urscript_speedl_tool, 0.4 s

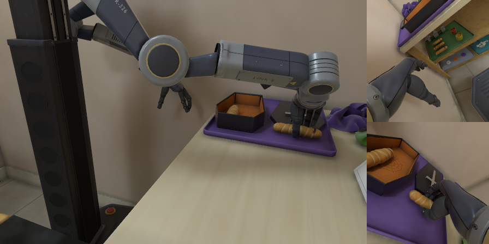R 312 277 647, 8 98 19, 37 -21 91, 28, tips 16 25 124, 21 67 126, 4 68 125, -13 66 121, -27 64 109. L -35 340 988, 0 100 0, -96 0 27, 96, tips 15 12 123, 21 -106 124, 4 -106 125, -13 -107 122, -28 -104 102. Base. Camera 1102, 1 38 93, 100 -2 0

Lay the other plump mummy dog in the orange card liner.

speedl(in_tool([-0.001, 0.003, -0.023, 0.00, 0.00, 0.00]), a=5) # right
rq_move(221) # right
set_thumb([-0.004, 0.000, -0.001]) # right
set_index([0.000, 0.000, 0.000]) # right
set_middle([0.000, 0.000, 0.000]) # right
set_ring([0.001, -0.004, -0.002]) # right
set_little([0.000, 0.000, 0.000]) # right
speedl(in_tool([0.000, 0.000, 0.000, 0.00, 0.00, 0.00]), a=5) # left
rq_move(0) # left
set_thumb([0.000, 0.000, 0.000]) # left
set_index([0.000, 0.000, 0.000]) # left
set_middle([0.000, 0.000, 0.000]) # left
set_ring([0.000, 0.000, 0.000]) # left
set_little([0.000, 0.000, 0.000]) # left
set_base([0.000, 0.000, 0.000])
